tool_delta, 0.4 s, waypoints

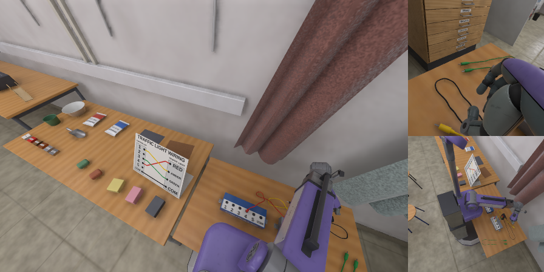R 661 780 201, 40 91 -2, -1 -2 -100, 7, tips 18 29 104, 18 66 105, 7 36 87, -9 31 78, -18 32 71. Base. Head 23 49. Camera 927, 0 75 66, 100 0 0

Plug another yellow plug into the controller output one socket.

R481485617502501497501t500500500i500500500m500500500r500500499l501500500 E500500
